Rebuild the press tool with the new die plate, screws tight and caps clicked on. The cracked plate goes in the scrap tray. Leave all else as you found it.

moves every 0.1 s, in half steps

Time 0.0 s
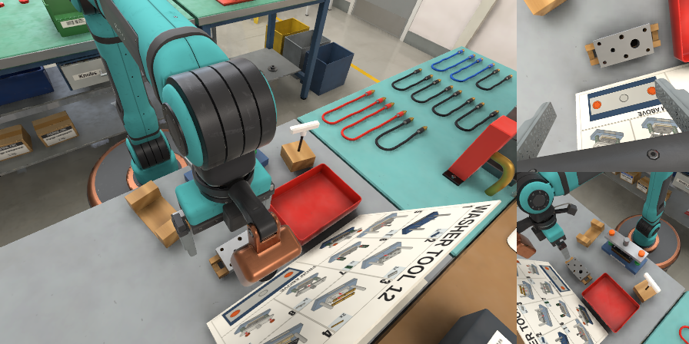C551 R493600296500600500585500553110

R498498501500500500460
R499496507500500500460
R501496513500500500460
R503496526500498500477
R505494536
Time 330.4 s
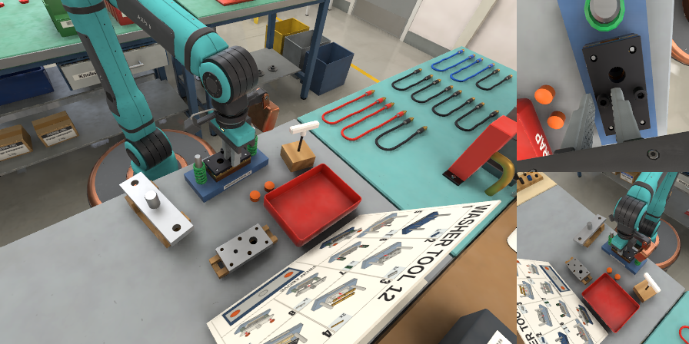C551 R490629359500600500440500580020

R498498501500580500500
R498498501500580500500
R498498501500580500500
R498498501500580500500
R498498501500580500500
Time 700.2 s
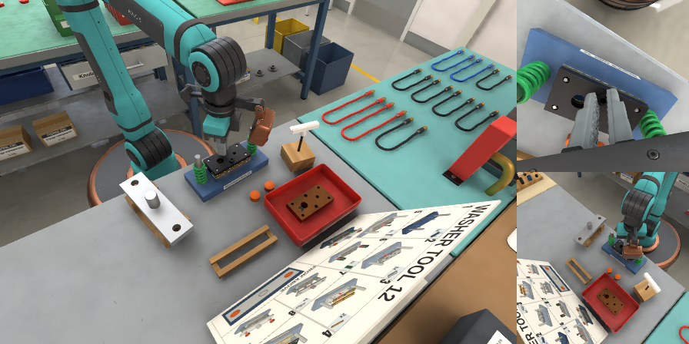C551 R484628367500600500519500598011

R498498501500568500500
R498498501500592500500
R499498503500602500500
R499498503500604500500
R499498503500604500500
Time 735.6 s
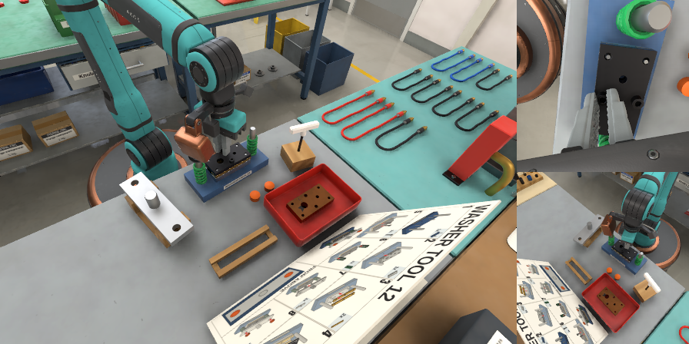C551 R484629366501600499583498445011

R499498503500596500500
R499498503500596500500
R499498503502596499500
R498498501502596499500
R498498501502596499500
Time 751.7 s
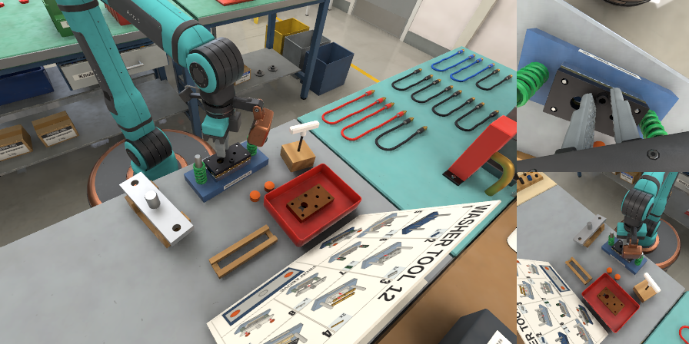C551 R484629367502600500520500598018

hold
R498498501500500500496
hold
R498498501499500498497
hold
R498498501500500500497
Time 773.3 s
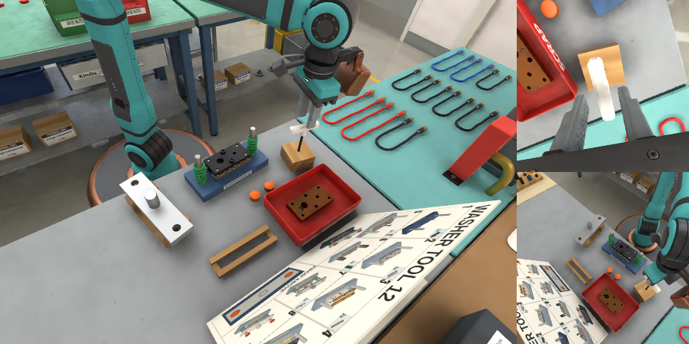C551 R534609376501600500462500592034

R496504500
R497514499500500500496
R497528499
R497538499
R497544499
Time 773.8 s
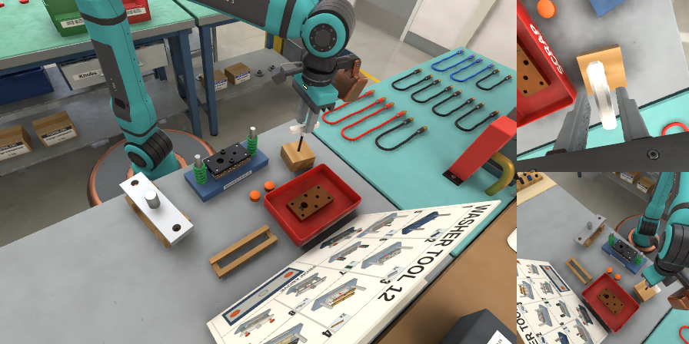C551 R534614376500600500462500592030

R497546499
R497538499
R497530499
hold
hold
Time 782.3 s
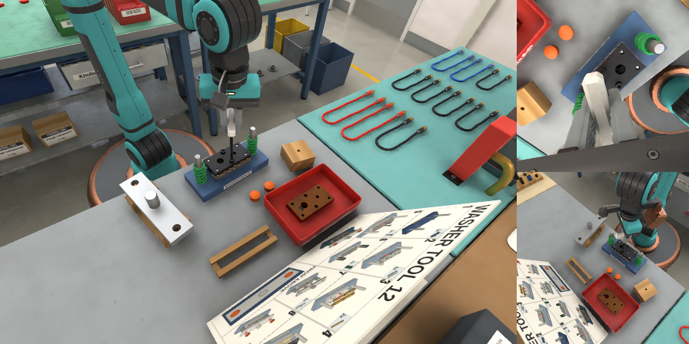C551 R490605359500600500400500491015

R498504501500518500500
R500504500502518499500
R498506501500518500500
R498506501500518500500
R498504501500518500500
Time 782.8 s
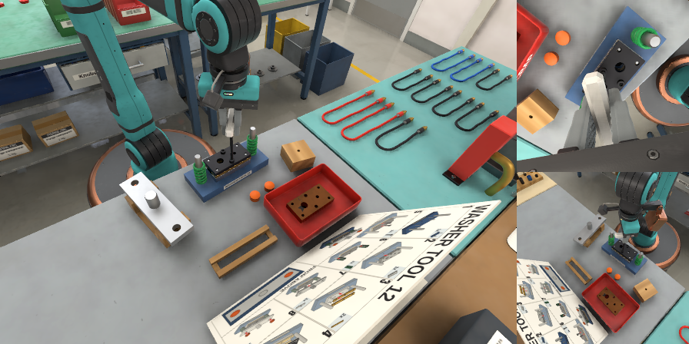C551 R490605359500600500400500504015

R498504501500518500500
R498506501500518500500
R499506503500518500500
R499504503500518500500
R501504502500518500500
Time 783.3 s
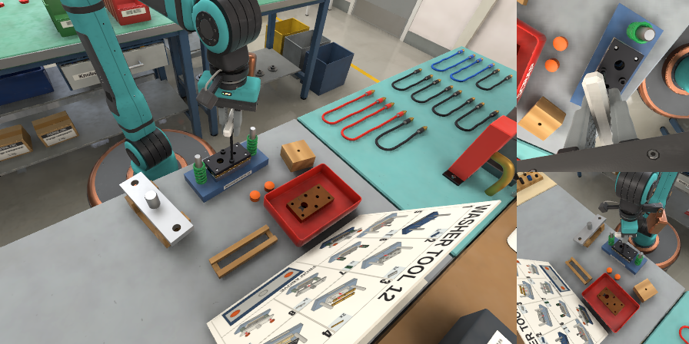C551 R490605359500600500401500517015

R498506501500518500500
R498506501500518500500
R498506501500518500500
R499504503500518500500
R499504503500518500500
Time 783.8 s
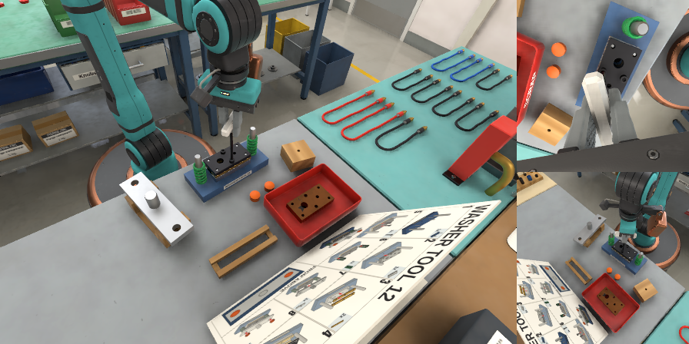C551 R490605359500600500404500529015

R499506503500518500500
R498506501500518500500
R498504501500516500500
R500504500500512500500
hold
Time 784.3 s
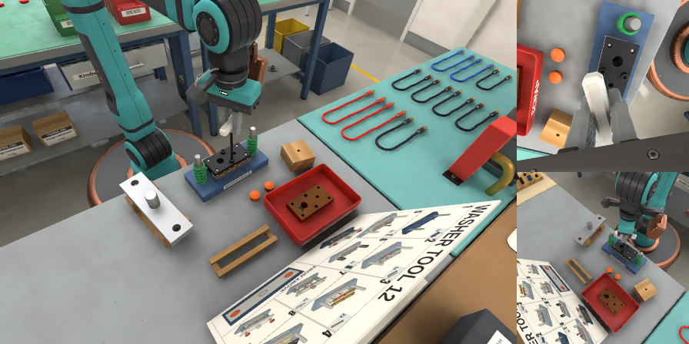C551 R490605359500600500408500540015

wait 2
R498502501
R498500501499502498500
R498498501499512498500
R498498501499522498500
R498498501500534500500
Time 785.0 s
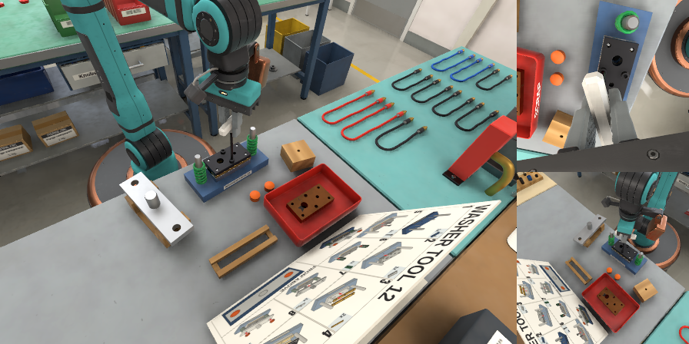C551 R490605359500600500411500545015

R498498501500536500500
R498498501500528500500
hold
hold
hold
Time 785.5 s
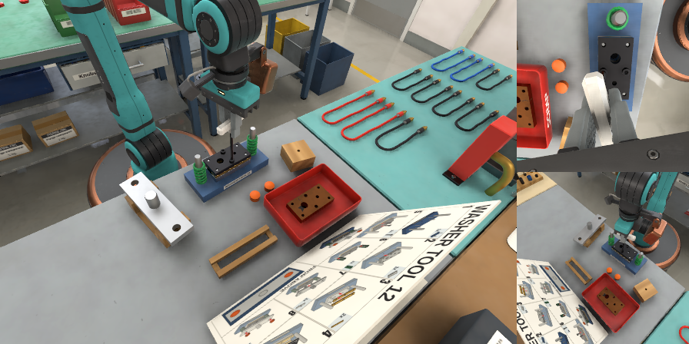C551 R490605359500600500420500560015

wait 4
R498498501
hold
hold
R498500501
R498502501
R498506501
R498508501
R498508501
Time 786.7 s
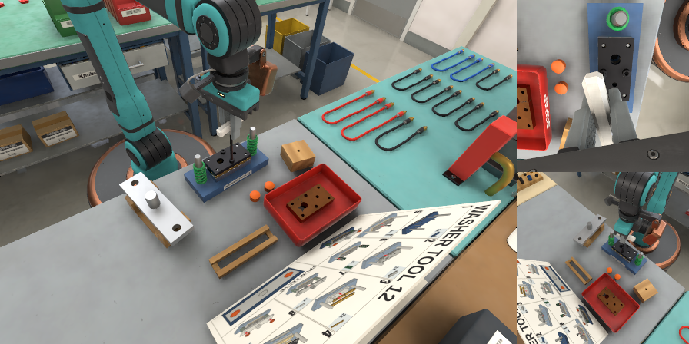C551 R490607359500600500420500560015

R498506501
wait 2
R499506503500502500500
R499506503500504500500
R499506503500508500500
R498506501500508500500
R498504501500510500500
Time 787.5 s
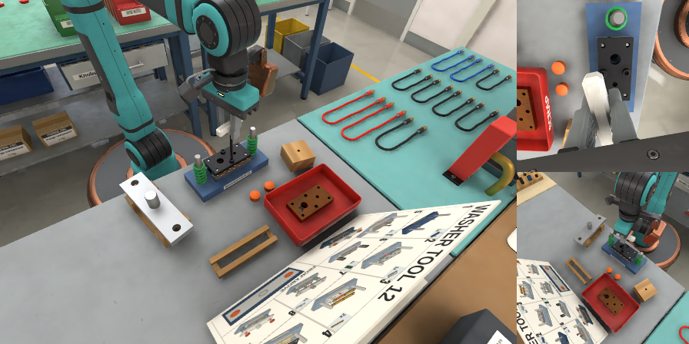C551 R490607359500600500422500563015

R498504501500510500500
R499506503500510500500
R499506503500510500500
R499504503500508500500
R500504500500508500500
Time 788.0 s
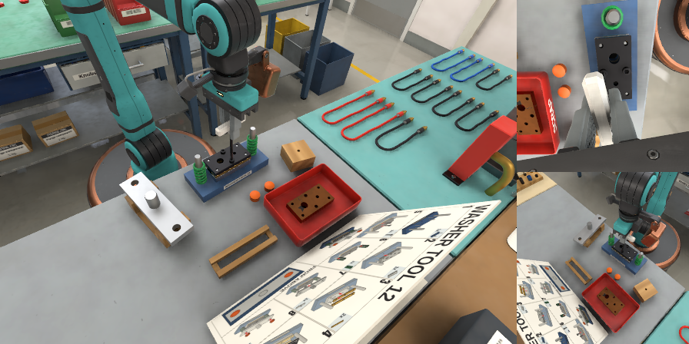C551 R490607359500600500426500568015

R500506500500508500500
R498506501500510500500
R498506501499508498500
hold
hold
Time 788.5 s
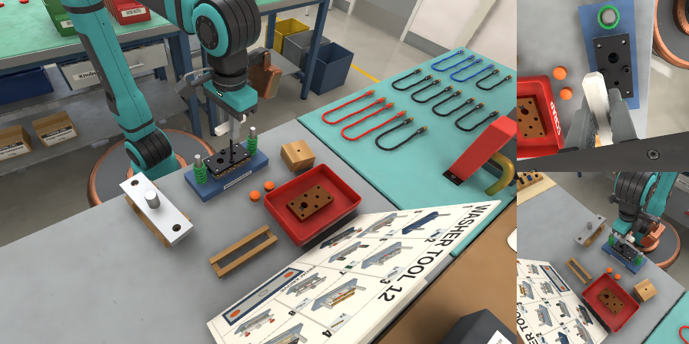C551 R490607359501600500430500572015

hold
R501504502500506500500
R501506502500516500500
R501504502500524500500
R499506503499528498500
R498504501499530498500
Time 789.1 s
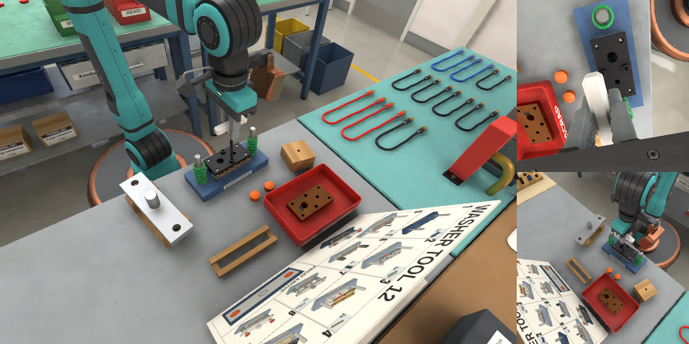C551 R490607359500600500438500579015

R498504501499530498500
R500506500500530500500
R501506502500530500500
R501504502499532498500
R499504503499532498500
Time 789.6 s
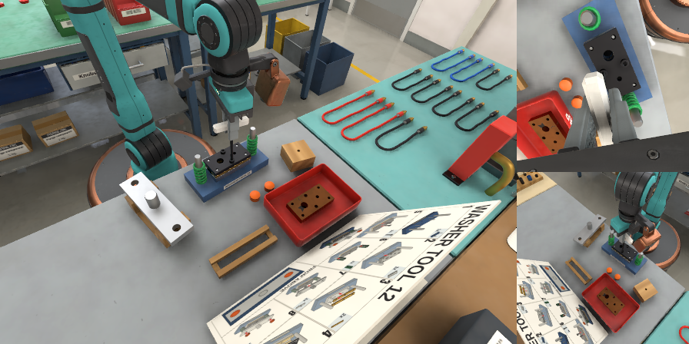C551 R490607359500600500457500590015

R498506501499530498500
R500506500499530498500
R500504500499530498500
R500504500499532498500
R501506502499530498500
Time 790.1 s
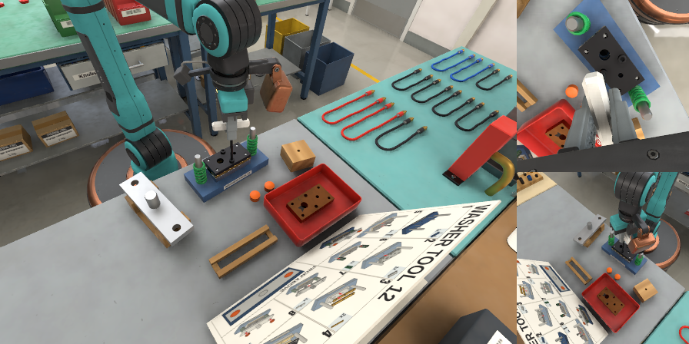C551 R490607359500600500477500597015

R501506502499530498500
R501504502499530498500
R500504500499530498500
R500506500499532498500
R500506500499532498500
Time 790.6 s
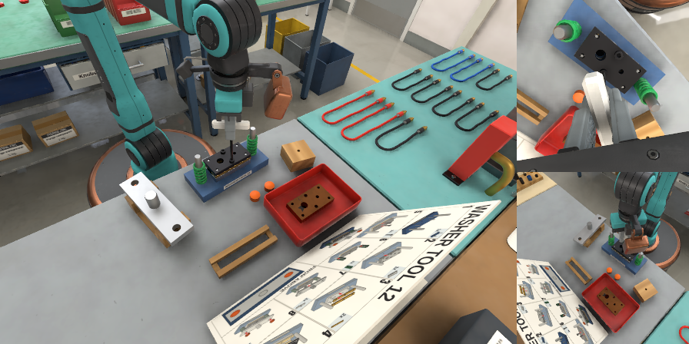C551 R490607359500600501499499600015

R500504500499532498500
R500504500499530498500
R501504502497530499500
R501506502497530499500
R501506502497530499500
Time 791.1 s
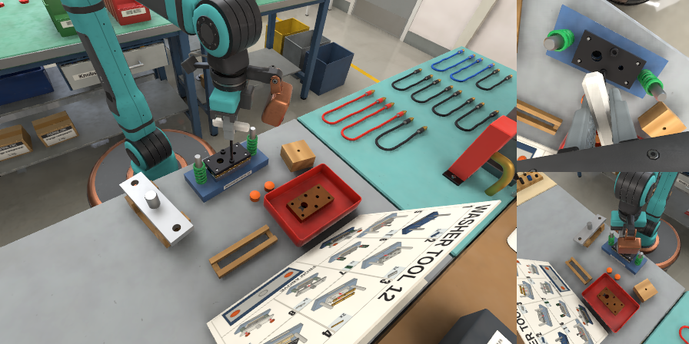C551 R490607359500600500521500598015

R500504500499530498500
R500504500499530498500
R500506500499530498500
R500506500499530498500
R500504500499532498500
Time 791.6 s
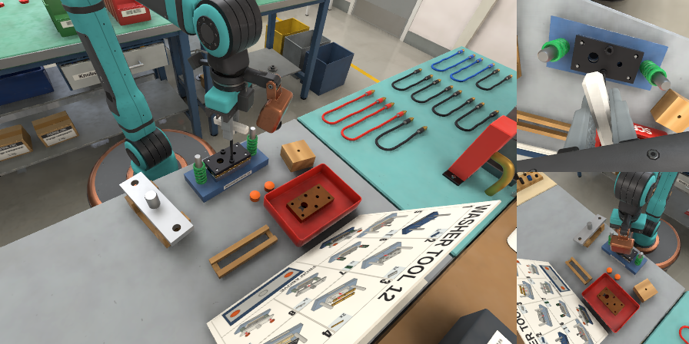C551 R490607359500600501541500591015

R500504500499532498500
R500504500497532499500
R500506500496530498500
R500506500497530499500
R500504500497530499500
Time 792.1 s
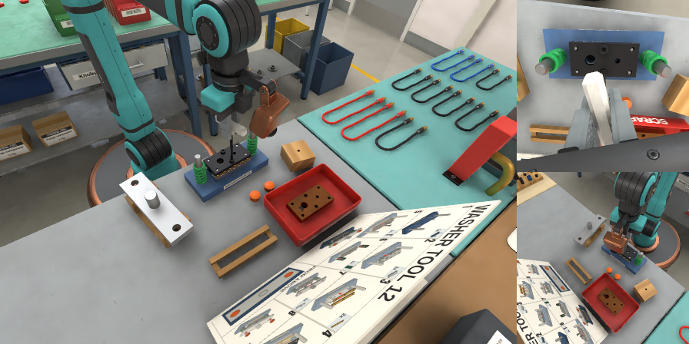C551 R490607359500600500560499580015

R500504500497530499500
R500506500497530499500
R500506500497530499500
R500504500497532499500
R500504500497532499500
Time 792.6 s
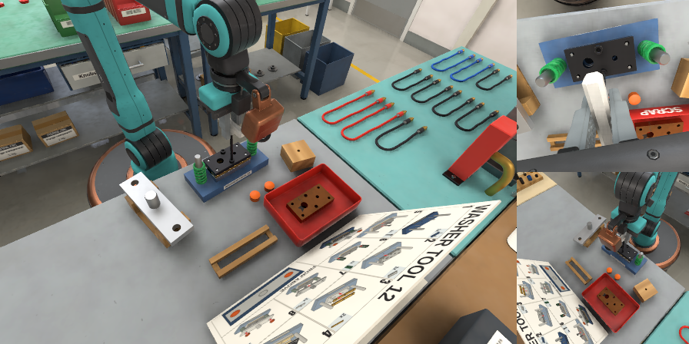C551 R490607359500600500576500565015

R500504500497532499500
R500506500499530498500
R500506500499530498500
R500504500499530498500
R500504500497530499500
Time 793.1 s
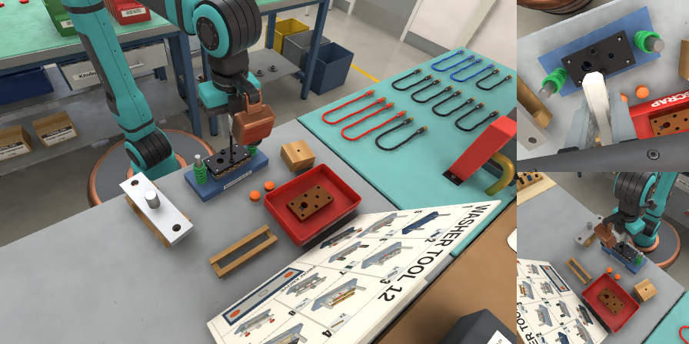C551 R490607359500600501588500547015

R500504500497530499500
R500506500497530499500
R500506500497532499500
R500504500497532499500
R500504500497530499500
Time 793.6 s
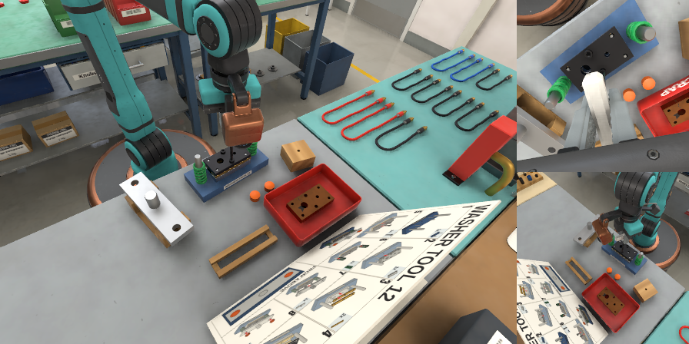C551 R490607359500600500596500527015

R497506499499530498500
R497506499499530498500
R498504501497532499500
R500504500498530501500
R500506500498530501500
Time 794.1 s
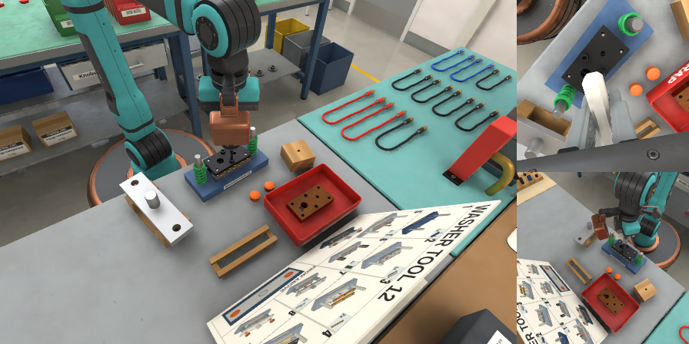C551 R490607359500600500600500505015

R500506500497530499500
R498504501497530499500
R498504501497532499500
R497504499500532500500
R497506499500532500500
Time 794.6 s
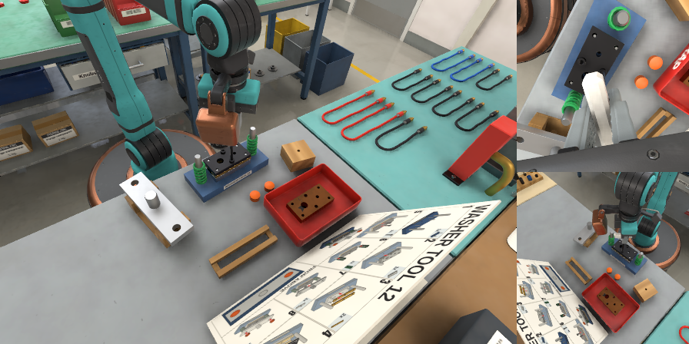C551 R490607359500600500599500484015

R500506500498530501500
R498506501498530501500
R498504501498530501500
R498504501499532498500
R498506501498532501500
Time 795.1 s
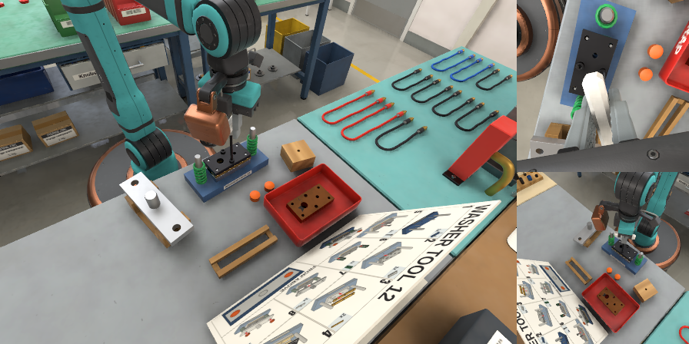C551 R490607359500600500593500463015

R500506500498532501500
R500504500498528501500
R497504499500522500500
R497506499499516498500
R497506499499514498500
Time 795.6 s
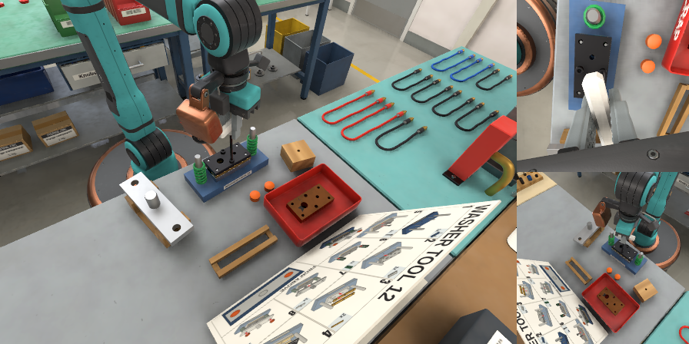C551 R490607359500600500585500448015

R497504499500512500500
R500504500500514500500
R498498501500498500500
hold
hold
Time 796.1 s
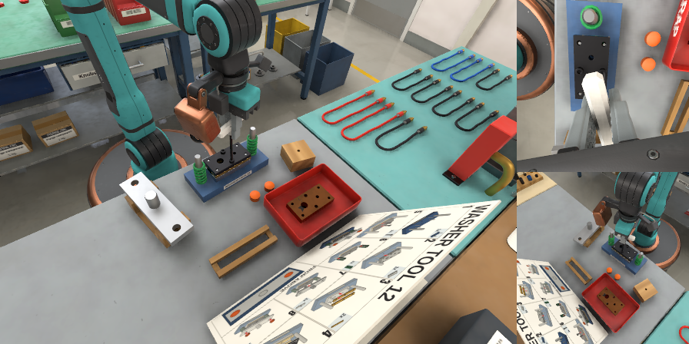C551 R490607359500600500584500445015

hold
hold
R498498501500504500500
R498500501500506500500
R498502501500508500500
